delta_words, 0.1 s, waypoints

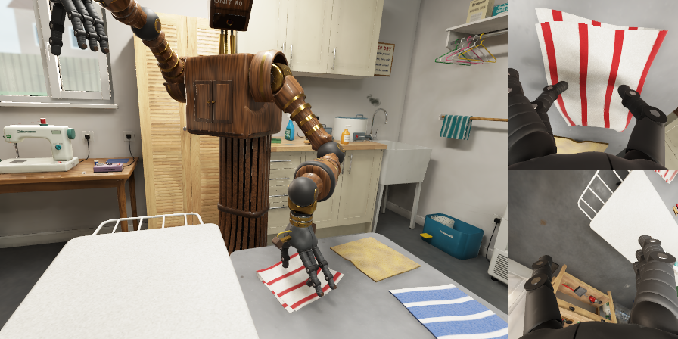R -405 -114 628, 0 100 0, 88 0 -47, 126, tips 0 -75 145, 23 74 147, 0 74 147, -23 74 147. L 133 447 633, 1 100 -1, -56 1 83, 78, tips 0 49 145, 23 -102 129, 0 -47 147, -23 -103 129. Camera 1220, 1 24 97, 100 -3 0

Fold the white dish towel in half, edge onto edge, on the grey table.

R right 1 tipaway 0 L down 6 cw 9 open 1t500501500i500500500m500499500r500500500
